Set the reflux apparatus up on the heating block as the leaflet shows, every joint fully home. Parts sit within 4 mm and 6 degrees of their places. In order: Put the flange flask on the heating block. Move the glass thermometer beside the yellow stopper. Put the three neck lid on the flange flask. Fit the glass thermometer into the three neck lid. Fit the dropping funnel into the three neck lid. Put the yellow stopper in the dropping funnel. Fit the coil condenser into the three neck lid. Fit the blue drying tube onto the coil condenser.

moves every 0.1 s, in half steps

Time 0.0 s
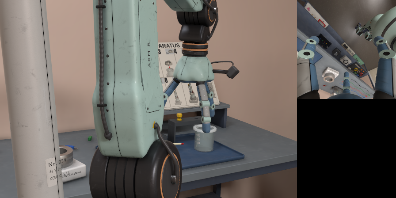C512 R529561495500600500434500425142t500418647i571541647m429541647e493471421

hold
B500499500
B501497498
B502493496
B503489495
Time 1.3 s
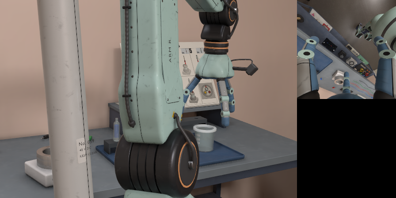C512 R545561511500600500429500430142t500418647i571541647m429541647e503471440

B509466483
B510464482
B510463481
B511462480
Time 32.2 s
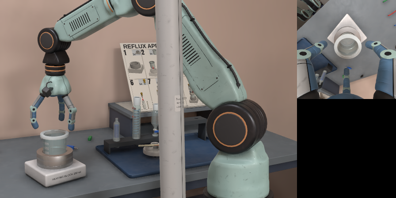C512 R433585561500600503416498553106t500439646i552530647m447531647e506491524

R527482513501488487500t500513500i490494500m510494500
R536488517501482483500i490494500m510494500
R542496519503480479500t500507500i490494500m510494500
R545500521504478478500t500503500i490494500m510494500
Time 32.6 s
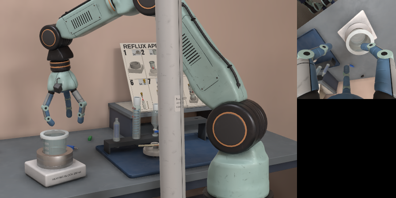C512 R442582565512599505410509542079t500451647i541524647m459524647e507491524

R549502523504478478500t500503500i490494500m510494500
R549502523504478478500t500511500i490494500m510494500
R549502523504478478500t500512500i489494500m511494500
R547502522504478478500t500512500i489494500m511494500
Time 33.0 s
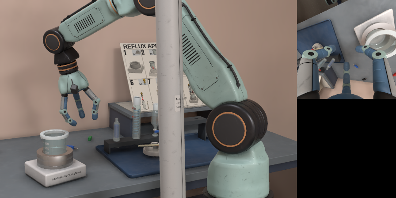C512 R453583570527596511406523526053t500462647i528516647m472517647e508491525

R547502522504478478500t500512500i489494500m511494500
R547502522502476477500t500512500i495497500m505497500
R547502522502476477500t500511500i495497500m505497500
R548504520504478478500t500502499i496497498m505497498
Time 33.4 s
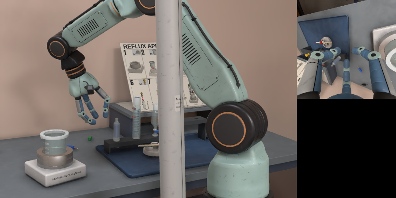C512 R464583575540590519408538510031t500476647i520512647m480512647e508491526

R547506522506478478500t500506497i488493495m512493495
R544510523504478478500t500503499i497498499m503498499
R539516520504478478500t500509498i492496497m507495497
R535522521504478478500t500512496i489494494m511493494
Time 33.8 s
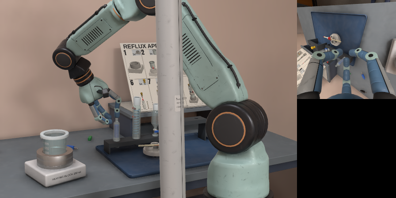C512 R473586580550582529415553497014t500483644i512507643m488507644e509491526

R530528521504478478500t500498501i501501501m499501501
R529532522503478479500t500494503i509505504m492505504
R527534522503476479500
R526536521504476478500
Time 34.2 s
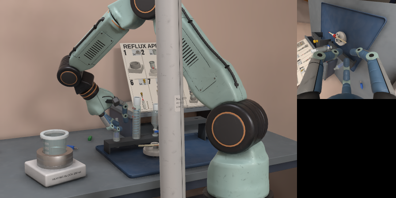C512 R480592586556572539427566484023t500480646i517510646m484510646e506493528

R523536522504476478500i502501501
R525536523504478478500
R527536522505478480500
R528538520503476479500
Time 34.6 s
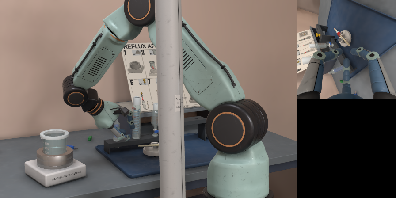C512 R486600591560562551442577474025t500479646i518511646m482510646e502498530

R527536522503476479500
R527536522503478479500
R526534521505478480500
R524532520505480480500
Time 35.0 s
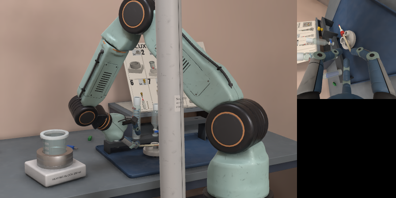C512 R492608596559551563460586468025t500479646i518510646m482510646e498503534

R521528516503482484500
R517522515501486487500
R511514510502490490500
R506508505501494494500
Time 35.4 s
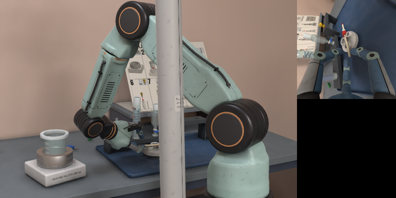C512 R495612599557544569471590466025t500479646i518510646m482510646e496507536

hold
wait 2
R502502501
hold
R503502504
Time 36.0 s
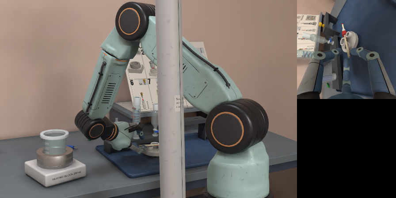C512 R495612599557544569472590466025t500479646i518510646m482510646e496507537

R505502504
R508506506
R510508507503498499500
R510508507
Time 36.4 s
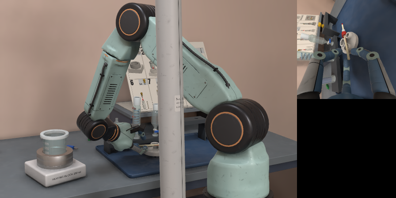C512 R497613600557544570472590466025t500479646i518510646m482510646e496508538

R510508507500500500500t500504500i496498500m503498500
R509506509t500504499i495497498m505497498
R507506508t500503500i497498500m503498500
R506506505t500505498i494496497m506497497
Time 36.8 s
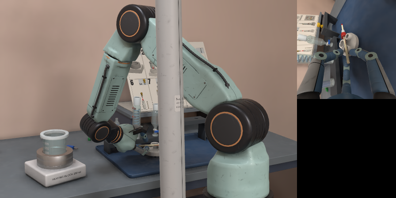C512 R499615602557544570472590466017t500483646i514508646m486508645e496509539

R506506505t500499501i501501501m498501501
Rt500504498i494497497m505497497
R501502503t500498501i503502502m497502502
Rt500503499i497498499m503498499
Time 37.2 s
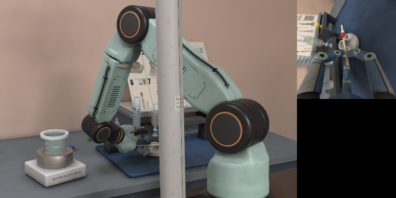C512 R500616603557544570472590466011t500485645i511507645m488507644e497510540

Rt500506498i493496497m507496497
Rt500499501i502501501m498501501
hold
Rt500497501i503502502m497502502
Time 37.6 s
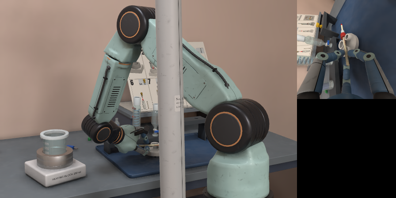C512 R500616603557544570472590466012t500485646i512507645m488507645e497510540

Rt500503499i496498499m504498499
Rt500504501i497498501m502499501
Rt500503501i497498501m502498501
Rt500503501i498498501m502499501
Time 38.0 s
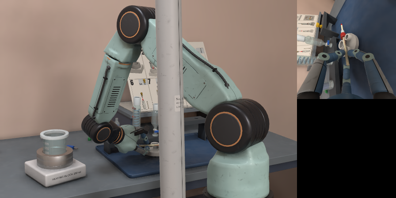C512 R500616603557544570472590466008t500488647i510506647m489506646e497510540

Rt500499500i496497500m504498500
R502500501t500499500i497498500m504498500
Ri500500499m502499500
R500500500t500506498i496498497m503498498
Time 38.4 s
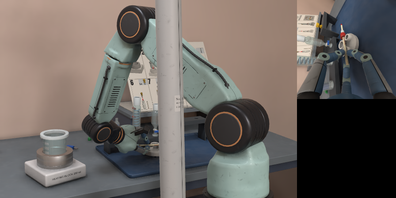C512 R500616603557544570472590466006t500487647i509505647m491505647e497510540

Rt500510496i491495495m507496495
Rt500510495i490494494m508495494
Rt500507497i492495496m506495496
Rt500506497
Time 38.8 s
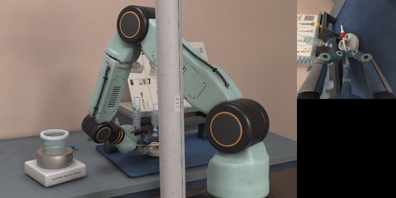C512 R500616603557544570472590466003t500490646i508505646m492505646e497510540

hold
Ri493494495
hold
hold
R500498500
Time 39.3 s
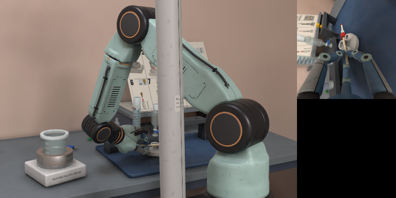C512 R500616603557544570472590466003t500489646i507505646m492504646e497510540

R500496500499500502500
R502494501497500505500
R502492501494500508500i494494496m507497496
R504488502493500510500
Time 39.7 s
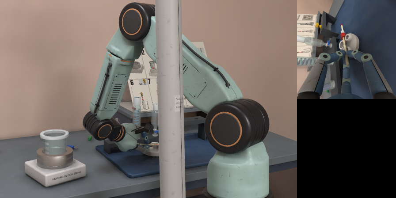C512 R500614603555547569469588464003t500489646i507505646m492504646e499507540

R504486502492500512500
R505484503489500515500
R506480505488500516500
R506478505488500516500
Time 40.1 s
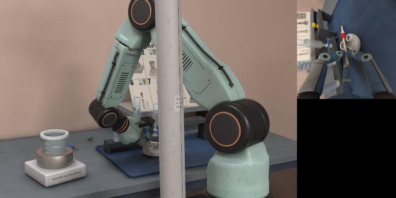C512 R501611604550557565461582458003t500489646i508505646m492505646e505500538

R508478506488500516500
R508476506489500515500
R510474507489500515500
R512472508488500516500
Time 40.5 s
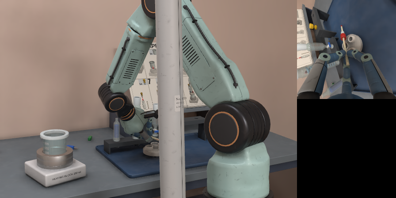C512 R502607604543567561453574452003t500489646i508505646m492505646e514492535

R514470509488500516500
R513472510488500516500
R515474511488500516500
R516474512488500516500
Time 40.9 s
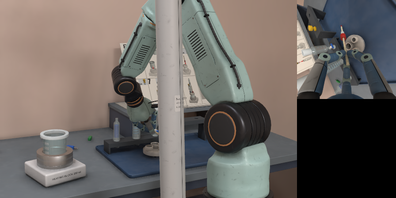C512 R505600607533578553443562445003t500489646i508505646m492505646e524486532

R516476512488500516500
R516476512488500516500
R516476512489500515500
R518476513489500515500
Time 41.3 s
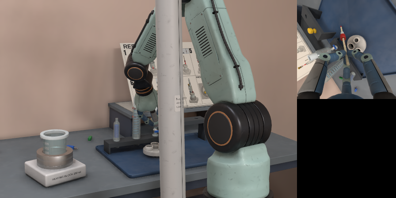C512 R509595609523586546437549441003t500489646i508505646m492505646e531482529

R520478514488500516500
R520478514488500516500
R519480516489500515500
R518482513489500515500
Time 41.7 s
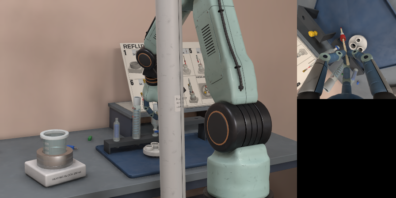C512 R512591612513591538431536437003t500489646i508505646m492505646e537479528

R516484512490500513500
R515488511493500510500
R511492510494498508500
R508494506495498506500
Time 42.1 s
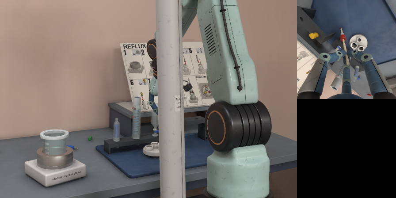C512 R515588614505594533429526435003t500489646i508505646m492505646e540479528

R505496503i494493496m506496497
R502498501
hold
hold
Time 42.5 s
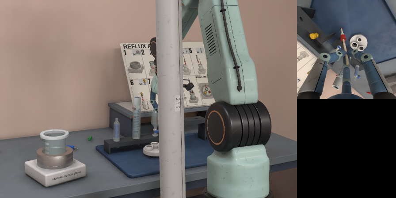C512 R516587614503595532429525434003t500489646i508504647m493504646e541479528

R502500501499502502500
R505498504498504504500
R506496505496504505500
R507494508496506505500
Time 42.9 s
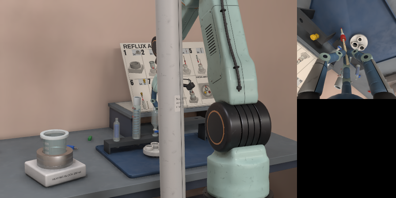C512 R517587615502595530427522435003t500489646i508504647m493504646e541479528

R510492511495508506500
R514490513493510510500
R519488516492512512500
R520486518491514514500
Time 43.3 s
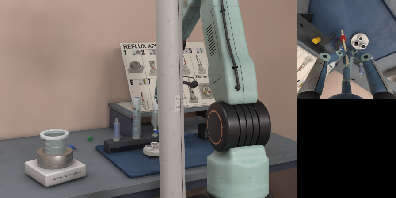C512 R520585618498597526421514440003t500489646i508504647m493504646e542479530

R521484521491514515500
R523482522489516515500
R527482523489518515500
R525484523489516515500
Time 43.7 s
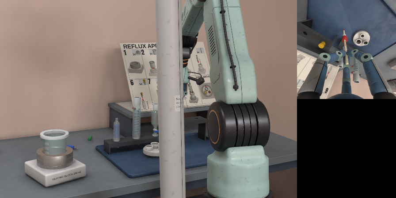C512 R524581622489598519414500450003t500489647i508504647m493504646e545481534

R525484523489516515500
R525484523491518515500
R525484523491518515500
R523484522491518515500
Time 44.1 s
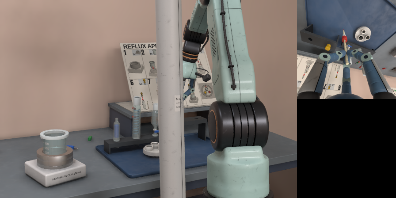C512 R529578627480597513409486462003t500489647i508504647m493504646e548483539

R523482522491518514500
R523478522493520510500
R522478519494520508500
R522476519497522507500t500507497m504496497
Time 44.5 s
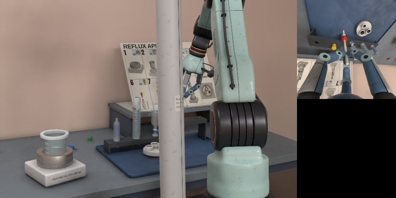C512 R534573631474596511406477477003t500489647i508504647m493504646e551485542

R522474519497522505500
R522472519498524504500
R520472518499524502500
R522470519500526500500
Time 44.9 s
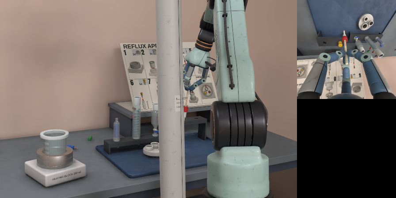C512 R539567636473595514404473494003t500489647i508504646m492504646e553485542

R522468519500526500500
R519468520500526500500
R517472521500526500500
R515476525500524500500
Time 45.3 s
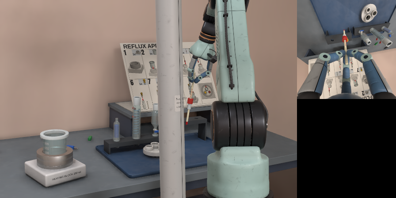C512 R544560640476595519405473513003t500489647i508504646m492504646e554485542

R515480529500524500500
R516484532501526498500
R515488534501526498500
R512490536500526500500
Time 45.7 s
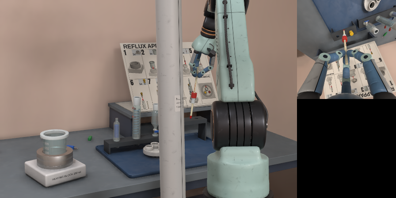C512 R547556647481595524409474531003t500489647i508504646m492504646e554487546

R511494538500524500500
R508498539500522500500m505498497
R506500534500520500500
R506500529500516500500
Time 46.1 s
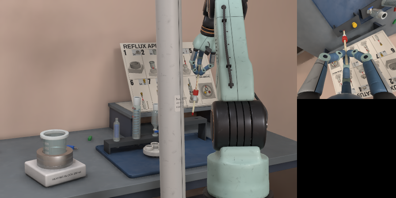C512 R549556655485595526415474547003t500489647i508504646m492504646e554492552

R504500524502512501500
R502502519503510499500
R501500512501508498500
R500500509
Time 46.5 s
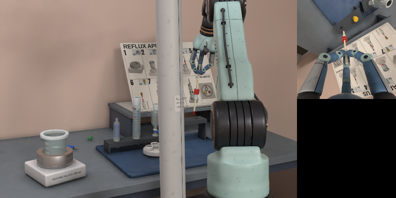C512 R550556659487595527419474553003t500489647i508504646m492504646e554494555

R500500504500502500500t501508496m504497498
hold
hold
hold
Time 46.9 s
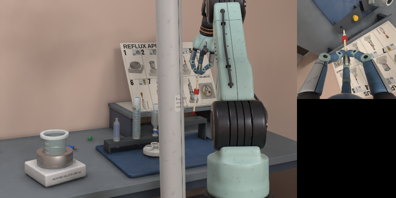C512 R550556660488595527420474554003t500489647i508504646m492504646e554495556

hold
R500502500t501508496i493493495m505497497
R498504499499500497500t501508496
R498504499497500496500t501509496i492493495
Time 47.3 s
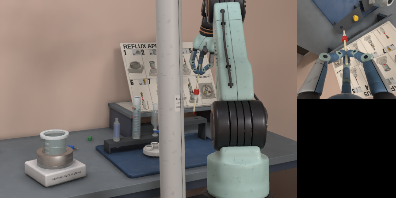C512 R550556660488596527420475554003t500489647i508504646m492504646e554495556

R498506499496500494500t501509496
R498506499494500493500m506496497
R498506499496500494500
R498506499497500496500t501509495i492492494
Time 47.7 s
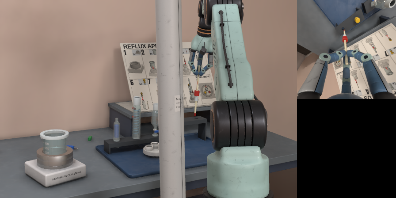C512 R550558660493597524419480555003t500490647i508504646m492504646e553496557

R499504497497500496500t501509495
R501504498t501509495
hold
R500500500
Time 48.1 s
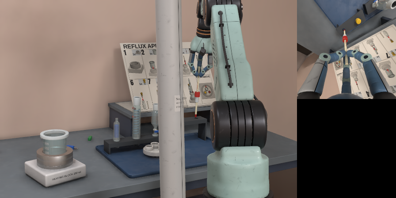C512 R550558659494597523418482555002t500490646i508504646m492504646e553497558

hold
hold
hold
R500502500
R500504500498500499500t501509495i491492494m507496496
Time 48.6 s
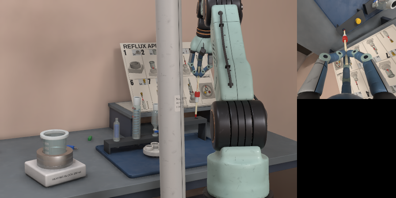C512 R550558659494597523418482555002t500490646i508504646m492504646e553497558

R500508500t501509495i491491494
R500512500t501510495
R500514500501500498500t501510495m508495495
R500516500
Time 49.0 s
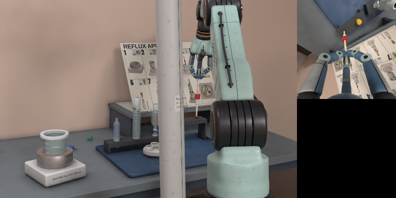C512 R550561659495597522418483555002t500490646i508504646m492504646e553497558

R500520500
R502522501
R500522500
R500522500
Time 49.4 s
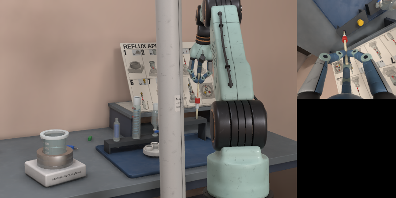C512 R550566659495597523418483555002t500490646i508504646m493504646e552497558

R500522500
R500522500
R500522500
R500522500
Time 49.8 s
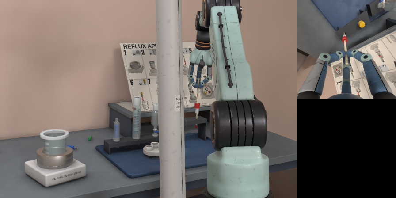C512 R550570659495597523418483555002t500490646i508504646m493504646e552498559

R500520500t501509495i490491493m507496496
R500514500
R500508500
R500504500
